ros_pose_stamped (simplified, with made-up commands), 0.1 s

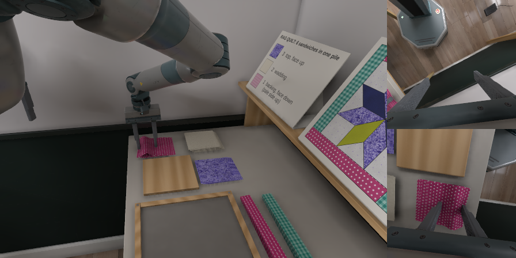R 595 -128 18, 1 -3 -100, -33 94 -3, 56. L 443 277 193, 0 0 -100, 0 100 0, 128. Base. Camera -222 -438 598, 85 13 -51, 15 -99 1
right_pose: {position: {x: 0.5950, y: -0.1285, z: 0.0176}, orientation: {x: -0.170, y: 0.985, z: -0.017, w: 0.002}}
right_gripper: {position: 0.0556}
left_pose: {position: {x: 0.4428, y: 0.2771, z: 0.1933}, orientation: {x: 0.000, y: -1.000, z: 0.001, w: 0.001}}
left_gripper: {position: 0.1280}
base: {forward: 0.0000, left: 0.0000, turn_left: 0.000}

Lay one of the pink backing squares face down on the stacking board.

right_pose: {position: {x: 0.5958, y: -0.1309, z: 0.0177}, orientation: {x: -0.170, y: 0.985, z: -0.017, w: 0.002}}
left_pose: {position: {x: 0.4427, y: 0.2771, z: 0.1933}, orientation: {x: 0.000, y: -1.000, z: 0.000, w: 0.000}}
